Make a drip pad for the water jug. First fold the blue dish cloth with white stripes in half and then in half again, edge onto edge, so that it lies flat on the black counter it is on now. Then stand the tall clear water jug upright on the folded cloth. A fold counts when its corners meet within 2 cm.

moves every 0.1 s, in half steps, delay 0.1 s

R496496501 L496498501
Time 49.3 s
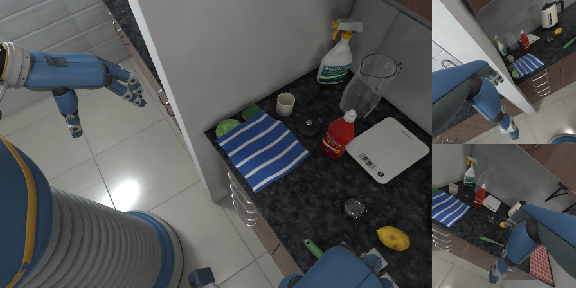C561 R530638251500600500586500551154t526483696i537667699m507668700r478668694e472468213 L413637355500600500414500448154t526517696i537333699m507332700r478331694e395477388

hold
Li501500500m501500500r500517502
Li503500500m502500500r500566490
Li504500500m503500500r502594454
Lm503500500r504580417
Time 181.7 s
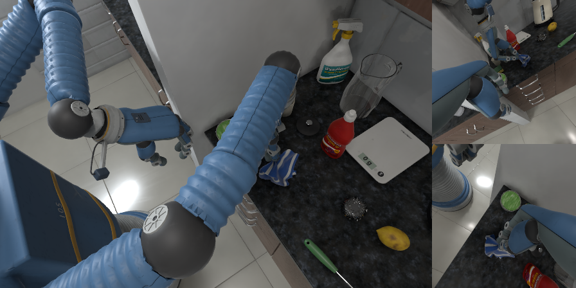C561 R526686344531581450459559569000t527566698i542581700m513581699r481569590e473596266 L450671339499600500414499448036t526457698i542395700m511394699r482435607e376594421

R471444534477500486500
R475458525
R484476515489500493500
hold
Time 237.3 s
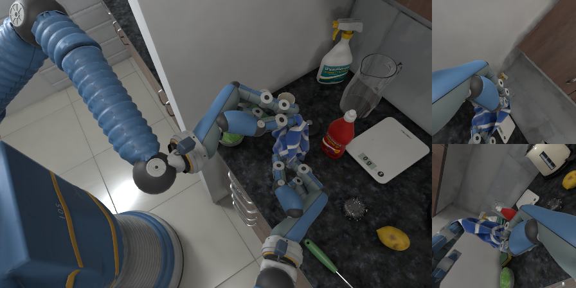C561 R529663326471508595593524527000t525563699i542580700m511582700r482564601e469588183 L527623336597526502502500400000t524437698i542422699m511420697r482431590e395581377

hold
Rr500501496
Rr500501496
Rr500501496
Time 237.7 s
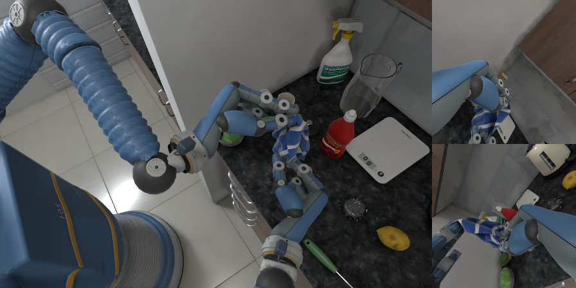C561 R529663326471508595593524527000t526563699i542580700m511582700r482565596e469588183 L527623336597526502502500400000t524437698i542422699m511420697r482431590e395581377

Rr500501496
Rr500502497
hold
Rr500502498
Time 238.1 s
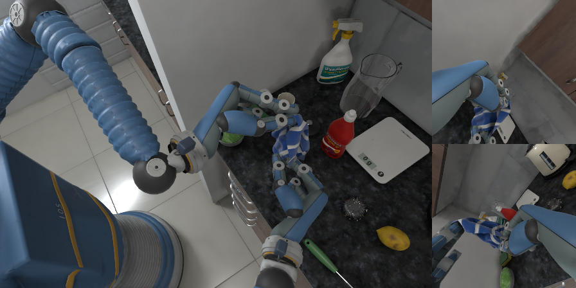C561 R529663326471508595593524527000t526563699i542580700m511582700r482567591e469588183 L527623336597526502502500400000t524437698i542422699m511420697r482431590e395581377

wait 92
R502482499495496486500 L490504506
R507468496490490473500 L483510512
R514458493485486461500 L477516517
R514456493482484458500 L474518520
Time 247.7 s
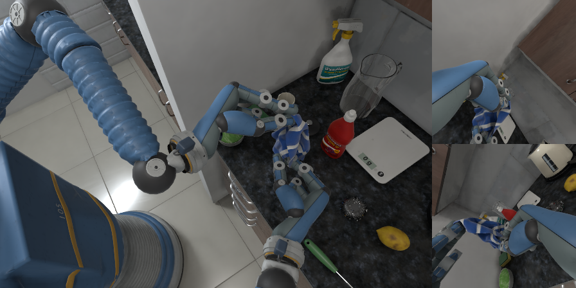C561 R530662326470511595594520528000t526563699i542580700m511582700r482569590e469587183 L527624337597526502502500400000t523437698i542422699m511420697r482431590e395581377

R516456494482484456500 L476520521t505478493i498507497m500504498
R516456494482484456500 L476518521t505475491i497509496m499506497
R514458493482484456500e491470529 L478518521t506471490i497510496m499507497
R514456493484484457500 L477518519t506468488i496512495m499508496
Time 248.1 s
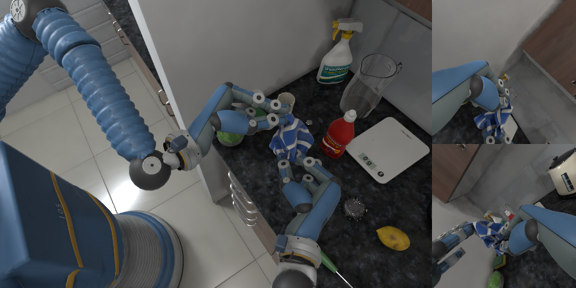C561 R532657325466528590594501535000t526563698i542580700m511582700r482569590e466580186 L523627340597526501501500400000t524437698i542422699m511420697r482431590e394581381

R512456495484484457500 L477520519t506465486i496513494m499509495
R511456497484484457500 L477520519t506469488i496512495m499508496
R508456502484484457500 L477520519t506466486i496513494m499509495
R503458503482484458500 L477520519t507464486m500510495
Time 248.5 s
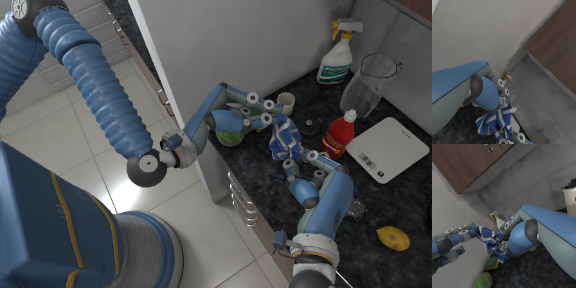C561 R535651323466544583588483544000t525563698i542580700m511582700r482569590e463574189 L520631343597526501501500400000t524437698i542422699m510421697r482431590e393581384

R503456505484484459500 L477522517
R500452506484484457500 L480524515
R502452509484484457500e490474531 L482526514500502500500
R500448510484484457500e488474530 L484528513
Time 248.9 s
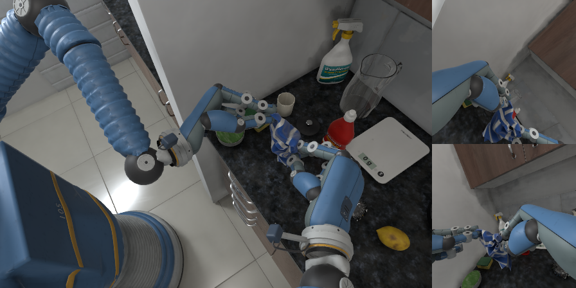C561 R536646323471559576578468554000t525563698i542580700m511582700r482569590e459568194 L517635346597526501501500400000t524436698i542423699m512421697r482431590e392582387

R498448516482484456500e487472534 L487530511500506502500
R495446519484484457500e484472537 L490532508500508502500
R492446525484484457500e483470541 L492532506500508502500
R489448526484484457500e483472541 L493530504500508502500
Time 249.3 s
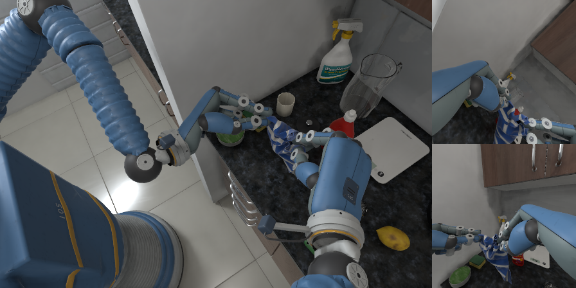C561 R537639325480571567563457564000t525563698i542580700m511582700r482569590e455562197 L515640347597526499499500400000t524436698i542423699m512421697r482431590e392584390

R489448528484484457500e483472541 L495532503500508502500
R489448528482484456500e482474539 L496532501500508502500
R487448528482484456500e482474539 L498534500500510502500
R489450526484484457500 L498534500500510502500
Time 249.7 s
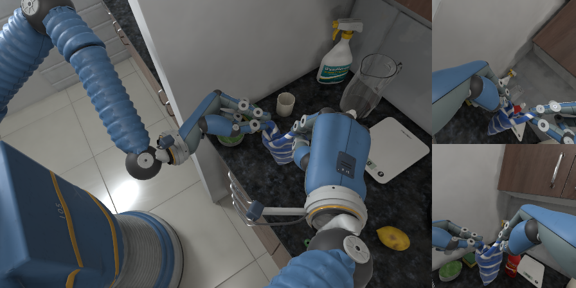C561 R537632328493581559546450574000t525564698i542580700m511582700r482569590e451556202 L515645347596527494494500400000t524436698i542422699m512421697r482431590e392586392

R488450524484484457500 L498532501500510502500
R488454522485484461500 L498530501500508502500
R489464518489488470500 L498520501
R493476511494494484500 L498510501
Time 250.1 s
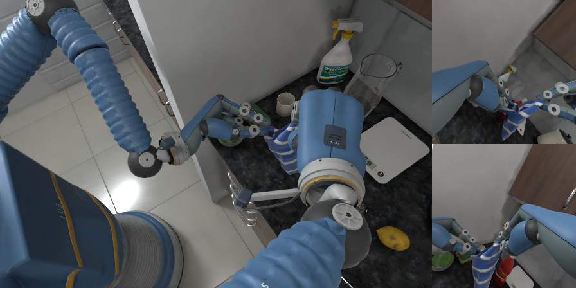C561 R536625332508586551527449582000t525564698i542580700m511582700r482569590e446551206 L515651347596528489489500401000t524436698i542422699m512421697r482431590e392588395

hold
Lt506467487m498509495
Lt505473490i496509496m498506497r500499499
Lt504479493i497506497m499503498r499499498
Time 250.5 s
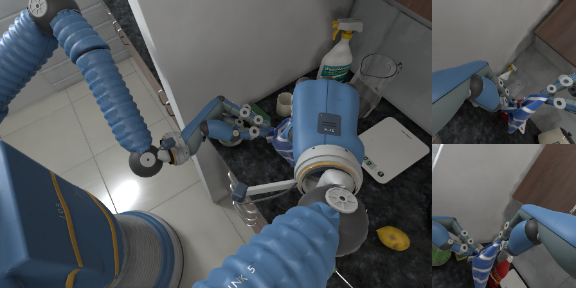C561 R536623333513587548521450584000t525564698i542580700m511582700r482569590e444550208 L515653347595528488488500401000t524436698i542422699m511421697r482431590e392589395

Lt504482495i498505498m500502499
Lr500501500
hold
Lt504482494r500501501
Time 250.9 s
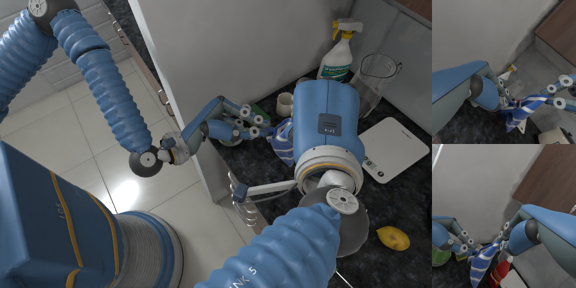C561 R536623333513586549521450584000t525564698i542580700m511582700r482569590e444550208 L515653347595528488488500401000t524436699i542421699m511420698r481430588e392589395

Lr500500501
hold
hold
hold
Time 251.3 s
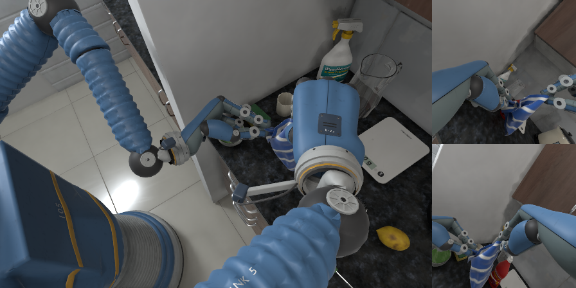C561 R536623333512586549521450584000t525564698i542580700m511582700r482569590e444550208 L515653347595528488488500401000t524436698i542421699m511419698r481431589e392589395

hold
hold
hold
R496494501 L496502501t504485495i499502499m500501499r500501502
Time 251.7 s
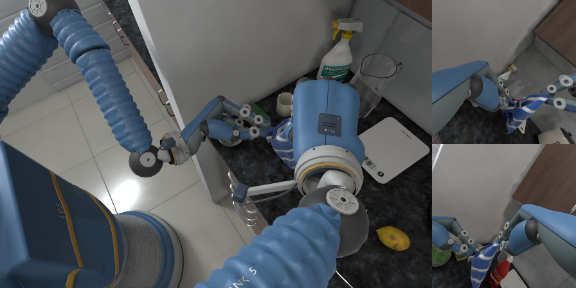C561 R536623333512586549521450584000t525564698i542580700m511582700r482569590e444550208 L515653347595528488488500401000t524436698i542421699m511420698r481431589e392589395

R496490501 L496506501t503500498i500491501m500490501r500502507
R496486501 L496510501t503514499i500480502m500482502r501506511
R496486501 L491512502t503520500i500475500m501475503r500502510
R496486499 L479512503t501521501i500479499m500483501r500501509
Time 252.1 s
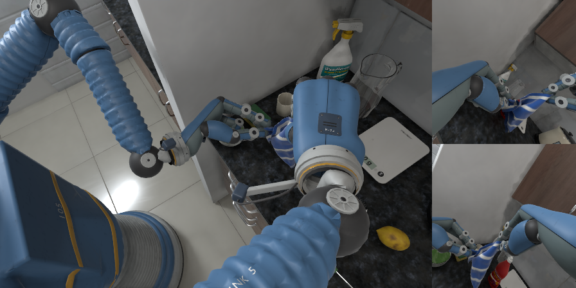C561 R536622333512586549521450584000t525564698i542580700m511582700r482569590e444549208 L515654347595528488488500401000t526437697i542414701m511411698r481434596e393589395

R496486499 L464512503t500511501m500491500r500500507
R496486501 L451514504t500504500e495510521
R496486501 L446516503i500499500
R496486501 L447530499
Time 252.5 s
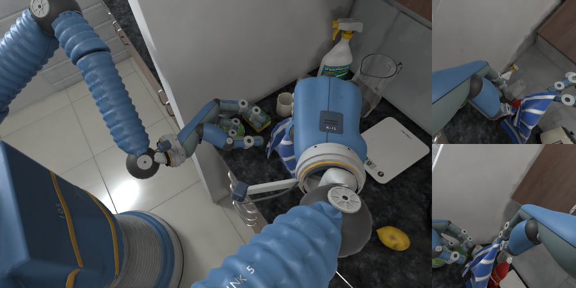C561 R536621333512586549521450584000t525564698i542580700m511582700r482569590e443549209 L511656347595528488488500401038t526457698i542393700m511394699r482436606e392590397

R496486501 L448546495
R496486499 L452560492
R496486501 L455564491
L467550492
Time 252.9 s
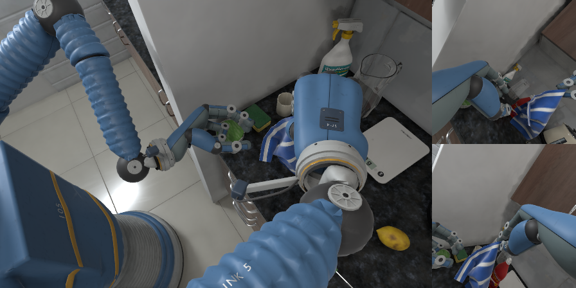C561 R536619333512586549521450584000t525564698i542580700m511582700r482569590e442548209 L503663347595528488488500401038t527457698i542393700m511393700r482436607e393592398

hold
hold
L496500501500500500500
hold
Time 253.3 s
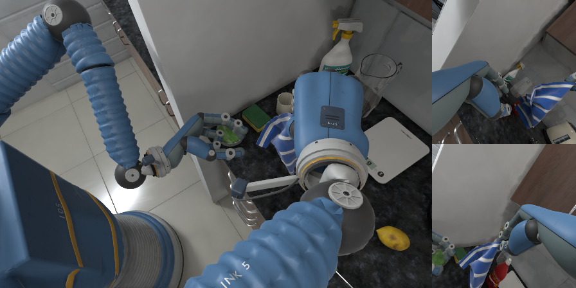C561 R536618333512586549521450584000t525564698i542580700m511582700r482569590e442548210 L499669346595527488488500401038t527457698i542393700m511393700r482436607e395596397

L498496501
hold
hold
hold
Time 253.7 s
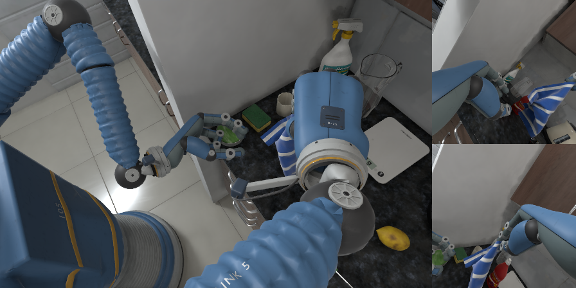C561 R536618333512586549521450584000t525564698i542580700m511582700r482569590e442548210 L499669346595527488488500401038t527457698i542393700m511393700r482436607e395596397

hold
hold
hold
hold
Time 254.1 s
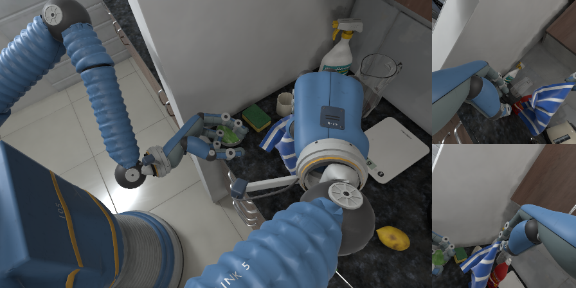C561 R536618333512586549521450584000t525564698i542580700m511582700r482569590e442548210 L499669346595528488488500401038t527457698i542393700m511393700r482436607e395596397

hold
hold
hold
hold
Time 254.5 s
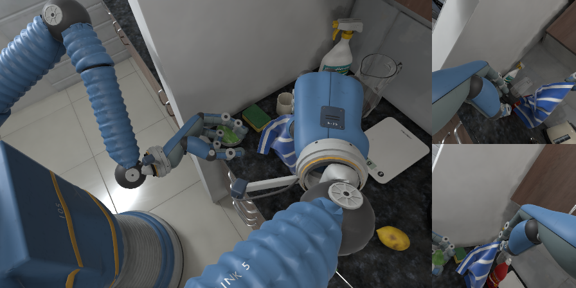C561 R536618333512586549521450584000t525564698i542580700m511582700r482569590e442548210 L499669346595528488488500401038t527457698i542393700m511393700r482436607e395596397

hold
hold
hold
hold
